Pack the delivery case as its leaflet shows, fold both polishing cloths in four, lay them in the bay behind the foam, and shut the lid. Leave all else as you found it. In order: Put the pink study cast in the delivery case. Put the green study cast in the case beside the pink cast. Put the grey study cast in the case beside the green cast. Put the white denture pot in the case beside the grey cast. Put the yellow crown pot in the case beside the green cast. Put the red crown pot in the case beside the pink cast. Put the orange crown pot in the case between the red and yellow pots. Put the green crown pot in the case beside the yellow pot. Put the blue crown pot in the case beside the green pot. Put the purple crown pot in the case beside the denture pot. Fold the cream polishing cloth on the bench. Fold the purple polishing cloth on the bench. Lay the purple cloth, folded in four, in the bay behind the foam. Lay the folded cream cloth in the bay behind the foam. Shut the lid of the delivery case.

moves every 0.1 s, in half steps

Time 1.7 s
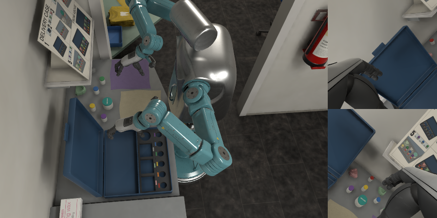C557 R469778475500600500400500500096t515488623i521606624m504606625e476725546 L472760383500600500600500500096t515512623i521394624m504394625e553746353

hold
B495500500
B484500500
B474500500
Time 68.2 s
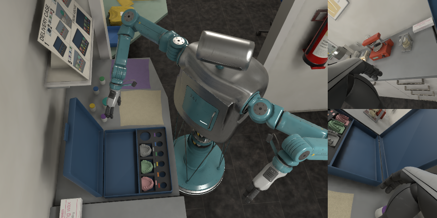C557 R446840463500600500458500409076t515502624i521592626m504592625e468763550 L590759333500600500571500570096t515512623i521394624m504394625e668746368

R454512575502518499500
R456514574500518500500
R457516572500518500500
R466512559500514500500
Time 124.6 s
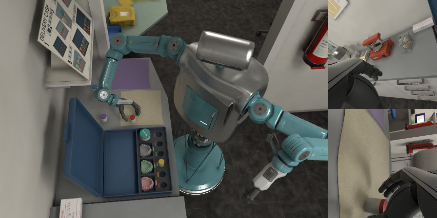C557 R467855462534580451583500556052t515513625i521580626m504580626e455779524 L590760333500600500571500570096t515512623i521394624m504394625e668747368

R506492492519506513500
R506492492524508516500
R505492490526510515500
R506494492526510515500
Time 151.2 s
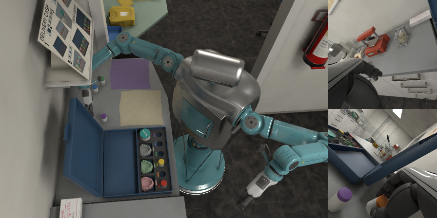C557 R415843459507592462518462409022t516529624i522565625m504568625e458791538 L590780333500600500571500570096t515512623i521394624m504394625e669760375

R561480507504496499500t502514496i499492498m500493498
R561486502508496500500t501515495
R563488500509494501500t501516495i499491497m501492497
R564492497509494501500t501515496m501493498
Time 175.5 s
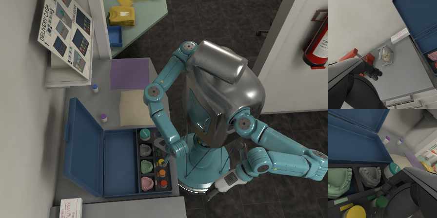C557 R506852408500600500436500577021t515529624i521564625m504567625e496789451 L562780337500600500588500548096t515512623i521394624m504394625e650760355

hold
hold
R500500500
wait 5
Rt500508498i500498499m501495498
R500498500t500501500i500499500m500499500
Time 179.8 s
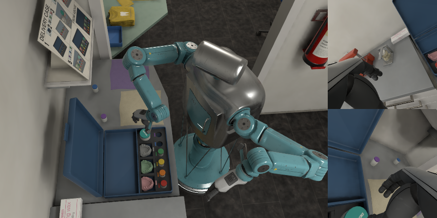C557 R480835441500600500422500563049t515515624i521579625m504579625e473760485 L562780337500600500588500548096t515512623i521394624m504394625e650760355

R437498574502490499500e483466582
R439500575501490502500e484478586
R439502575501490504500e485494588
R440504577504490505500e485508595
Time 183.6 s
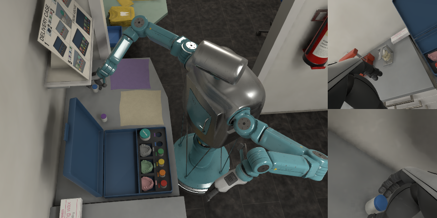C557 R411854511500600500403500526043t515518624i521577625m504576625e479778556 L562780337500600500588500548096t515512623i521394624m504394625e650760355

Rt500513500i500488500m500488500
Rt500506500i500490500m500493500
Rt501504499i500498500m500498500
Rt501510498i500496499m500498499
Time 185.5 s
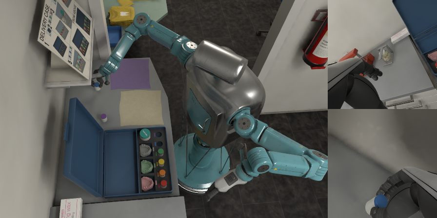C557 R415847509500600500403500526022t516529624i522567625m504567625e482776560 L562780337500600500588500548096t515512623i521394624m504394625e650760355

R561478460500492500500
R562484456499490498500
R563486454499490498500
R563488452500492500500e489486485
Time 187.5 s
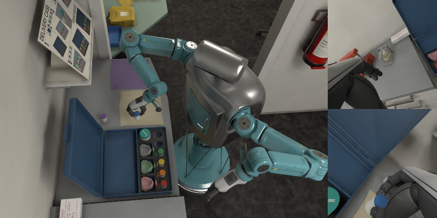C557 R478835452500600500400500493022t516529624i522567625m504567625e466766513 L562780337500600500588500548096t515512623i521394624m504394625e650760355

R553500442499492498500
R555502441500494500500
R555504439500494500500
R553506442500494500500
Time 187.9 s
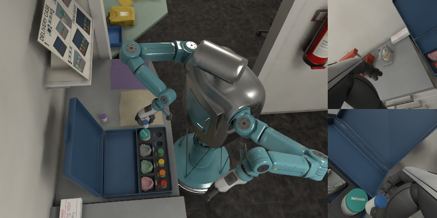C557 R489835439500600500401500488022t516529624i522567625m504567625e468766494 L562780337500600500588500548096t515512623i521394624m504394625e650760355

R552508444500494500500
R554510444500494500500
R554514444498494499500
R548530452498496499500
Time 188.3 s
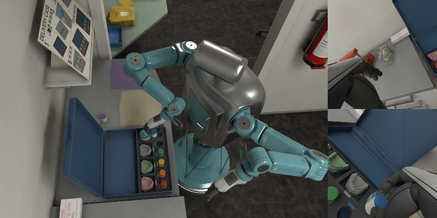C557 R500838427500600500401500484022t516529624i522567625m504567625e474769478 L562780337500600500588500548096t515512623i521394624m504394625e650760355

R540542465
R525544480500498500500
R512536490
R504520499
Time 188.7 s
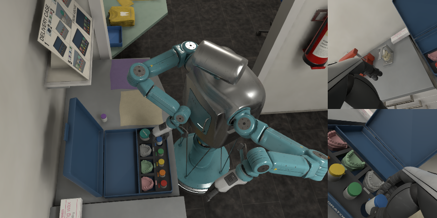C557 R506846422500600500401500483022t516529624i522567625m504567625e478775470 L562780337500600500588500548096t515512623i521394624m504394625e650760355

R500506500
hold
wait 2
R500502500
R502504499
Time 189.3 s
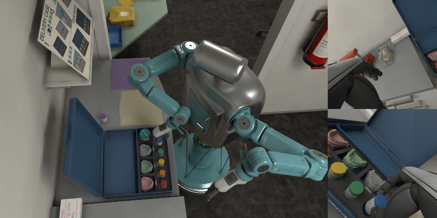C557 R506847422500600500401500483022t516529624i522567625m504567625e478775470 L562780337500600500588500548096t515512623i521394624m504394625e650760355

R502506501
R501508502
R500508500
R500510500
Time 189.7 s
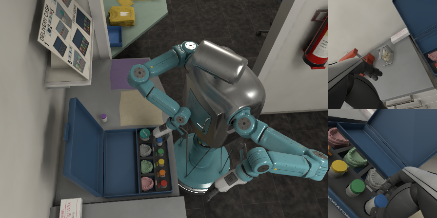C557 R506848422500600500401500483022t516529624i522567625m504567625e478776469 L562780337500600500588500548096t515512623i521394624m504394625e650760355

R500510500
R500510500
R500512500
R500512500
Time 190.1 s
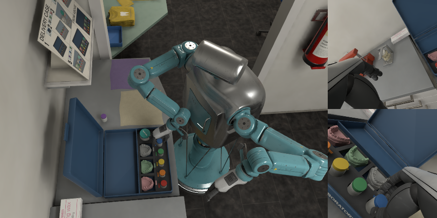C557 R506851422500600500401500483022t516529624i522567625m504567625e479778469 L562780337500600500588500548096t515512623i521394624m504394625e650760355

R500510500
R500510500
hold
hold
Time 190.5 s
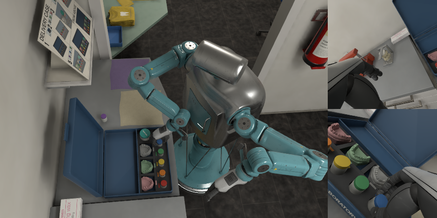C557 R507853422500600500401500483022t516529624i522567625m504567625e479779469 L562780337500600500588500548096t515512623i521394624m504394625e650760355

R498502501
hold
Rt500512497i499491498m500496499
Rt500504499i500497499m500498499
R500500500t500499500i500501500m500501500
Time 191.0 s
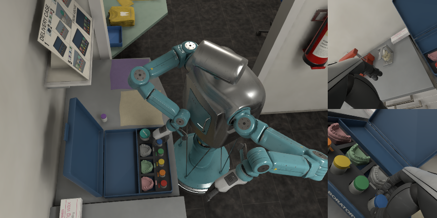C557 R506853422500600499401500483024t515528624i522567625m504567625e479779469 L562780337500600500588500548096t515512623i521394624m504394625e650760355

Rt500499500i500502500m500502500
Rt500499500i500502500m500502500
Rt500498500i500502500m500503500
Rt500497500i500503500m500503500
Rt500497500
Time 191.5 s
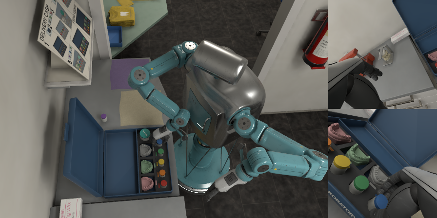C557 R506853422500600500401500483030t515526624i522570625m504570625e479779469 L562780337500600500588500548096t515512623i521394624m504394625e650760355

Rt500497500
R500498500t500497500m500501500
R500486500
R498474501
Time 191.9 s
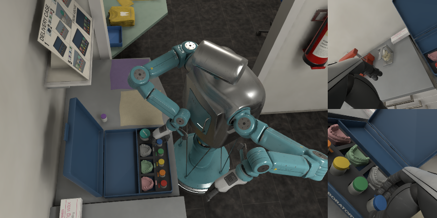C557 R506852422500600500401500483034t515522624i522572625m504572625e479778469 L562780337500600500588500548096t515512623i521394624m504394625e650760355

R496462501i499501500
R493454504
R482454510500496500500
R474460516500492500500
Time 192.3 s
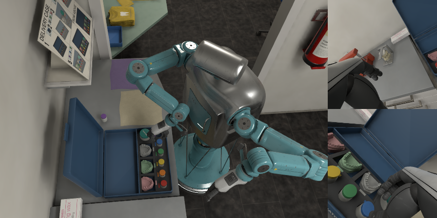C557 R504842424500600499402500481035t515522624i521572625m504572625e477772472 L562780337500600500588500548096t515512623i521394624m504394625e650760355

R474472516
R481484512500496500500
R489494505
hold
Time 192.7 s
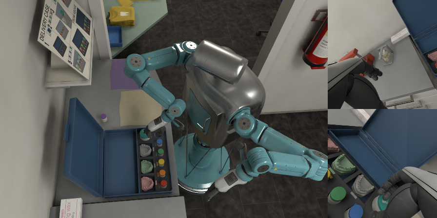C557 R500839426500600499402500478035t515522624i521572625m504572625e474769478 L562780337500600500588500548096t515512623i521394624m504394625e650760355

hold
R500500500
R499498502t500496500i500503500m500503500
R484494515502498499500t500492500i500507500m500507500
R467490529
R446488544500496500500
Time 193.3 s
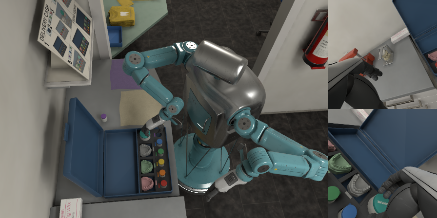C557 R498838428500600500403500478045t515517624i521577625m504577625e472767483 L562780337500600500588500548096t515512623i521394624m504394625e650760355

R430488553500496500500
R423488557501496502500
R423490557501494502500
R421494555
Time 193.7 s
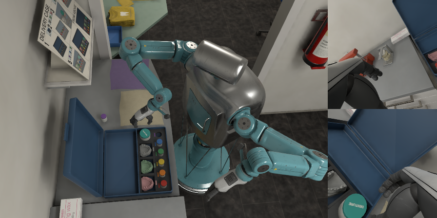C557 R482835440500600500403500474050t515514624i521579625m504579625e467765505 L562780337500600500588500548096t515512623i521394624m504394625e650760355

R418500552500494500500
R417504550499494504500
R419510550498492507500
R418516546497492509500
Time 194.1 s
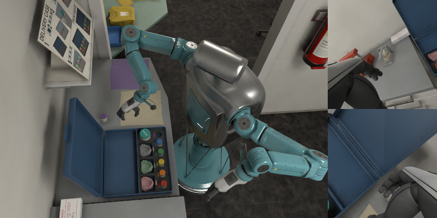C557 R464836451497600499405497469050t515514624i521579625m504579625e467767526 L562780337500600500588500548096t515512623i521394624m504394625e650760355

R417518542497494511500
R414522533497496511500
R413524522495498512500e509516537
R413530516495500512500e504516520
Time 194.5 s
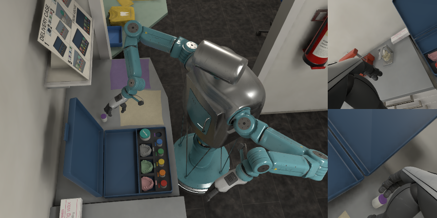C557 R446840459490599497407489466050t515514624i521579625m504579625e470771538 L562779337500600500588500548096t515512623i521394624m504394625e650760355

R416534513497500509500e500518508
R433532508498500507500
R455520503498500507500
R479512500
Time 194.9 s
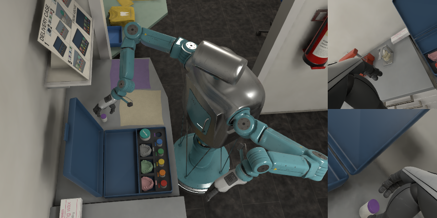C557 R431846461484599495407484466050t515514624i521579625m504579625e470774539 L562779337500600500588500548096t515512623i521394624m504394625e650760355

hold
R498500499
hold
R500500500
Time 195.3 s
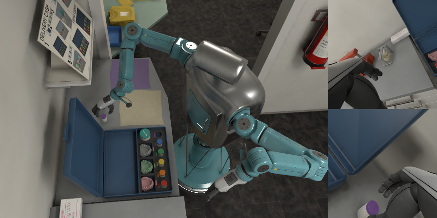C557 R430847461483599495408483466050t515514624i521579625m504579625e470775539 L562780337500600500588500548096t515512623i521394624m504394625e650760355

R498504501499500496500
R496510501500500494500
R494516500503502489500
R494522500506502486500
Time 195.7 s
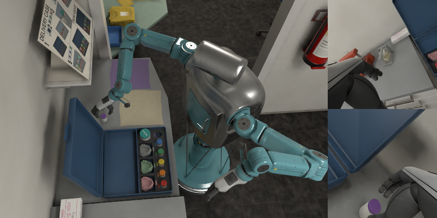C557 R430849461488599496407487466050t515514624i521579625m504579625e469775538 L562780337500600500588500548096t515512623i521394624m504394625e650760355

R496524499505500484500
R498524499504500486500
R498520501503500491500
R498514501502500493500
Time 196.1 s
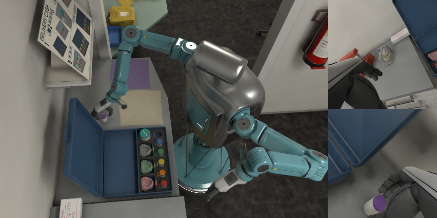C557 R429854461499600499406498466050t515514624i521579625m504579625e468775535 L562780337500600500588500548096t515512623i521394624m504394625e650760355

R500506500
hold
hold
Rt500506500i500495500m500495500
Rt500512500i500489500m500489500
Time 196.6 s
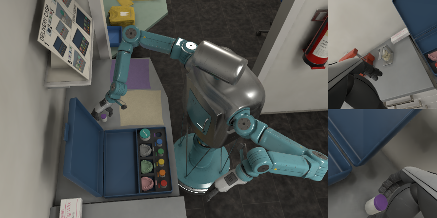C557 R429855461500600499406499466048t515515624i521578625m504578625e468775534 L562780337500600500588500548096t515512623i521394624m504394625e650760355

Rt500512500i500488500m500488500
Rt500510500i500490500m500490500
Rt500502500i500498500m500499500
Rt501508498i500495499m500498499
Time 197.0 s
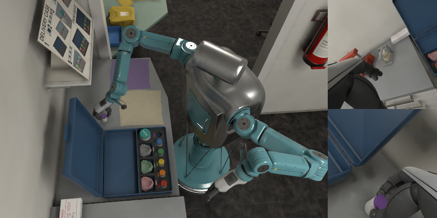C557 R429855461499600499406499466026t515526624i521567625m504567625e468775534 L562780337500600500588500548096t515512623i521394624m504394625e650760355

Rt501515496i500491497m500497498
Rt501516495i500490497m500495498
Rt501516496i500488497m500494499
Rt501512497i499491498
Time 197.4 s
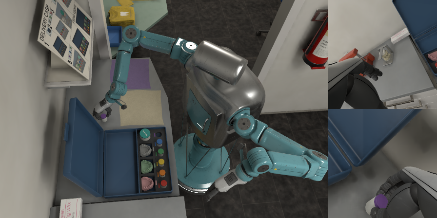C557 R429855461499600499406499466023t515529623i521566625m504566625e468775534 L562780337500600500588500548096t515512623i521394624m504394625e650760355

Rt501509498i499492498m501496499
hold
hold
hold
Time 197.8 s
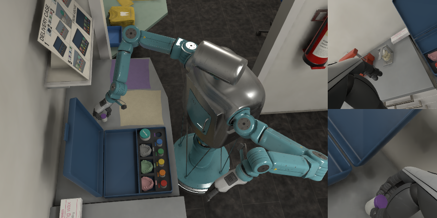C557 R429855461499600499406499466023t515528624i521566625m504566625e468775534 L562780337500600500588500548096t515512623i521394624m504394625e650760355

hold
hold
R502484499502500499500
R508466498502498499500
R523454499502490499500
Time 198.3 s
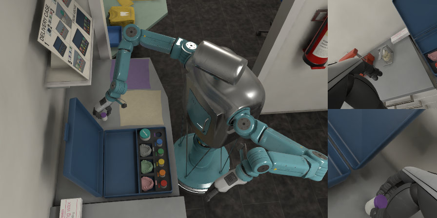C557 R430850461500600500406500465023t515528624i521566625m504566625e468774535 L562780337500600500588500548096t515512623i521394624m504394625e650760355

R543456504501482498500
R559462507500474500500e517480541
R567472509500468500500t502512497e519482542
R573478507500466500500t502513497i500491498m500496499
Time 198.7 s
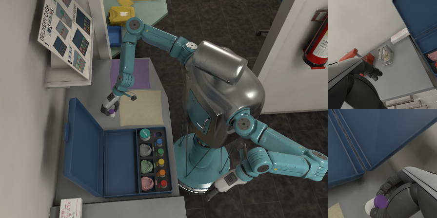C557 R443842462500600500415500447023t515528624i521566625m504566625e472770543 L562779337500600500588500548096t515512623i521394624m504394625e650761355

R574480503499466498500t502515496i500490497m500495498
R574484496501466498500t502516495i499489497
R572484489501466498500t502517495i499488497m500493498
R570484483500468500500
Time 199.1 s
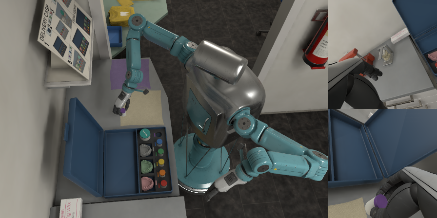C557 R459839460500600501431500428022t516528624i521566625m504566625e475768548 L562780337500600500588500548096t515512623i521394624m504394625e650760355

R568484477500470500500
R567486471499470498500
R565490468499470498500e491482471
R567492467500472500500
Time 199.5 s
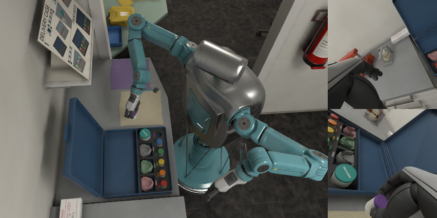C557 R473836454500600500448500414022t516528624i521566625m504565625e473766545 L562780337500600500588500548096t515512623i521394624m504394625e650760355

R567492467500472500500
R567496467499474498500
R567500467499474498500
R567502465500474500500t501516496
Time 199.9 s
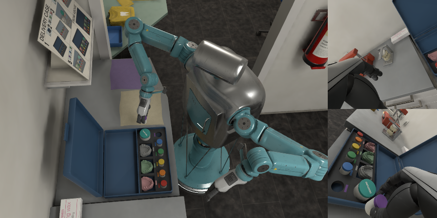C557 R487835447500600500466500406022t516528624i521566625m504565625e470764536 L562780337500600500588500548096t515512623i521394624m504394625e650760355

R566506463500476500500
R566510461499478498500e485496431
R562516462499480498500
R550530466500486500500t501515496i499491497m500495498
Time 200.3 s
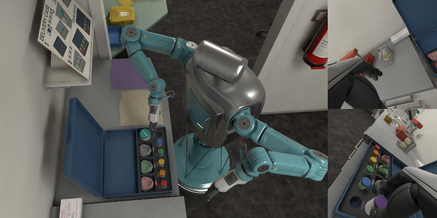C557 R501838439500600501481501402022t515528624i521565625m504565625e467764522 L562780337500600500588500548096t515512623i521394624m504394625e650760355

R540544473t501514496m500496498
R523546485t501513497
R510536493i500492498m501496499
R502520499t501514496i500491497
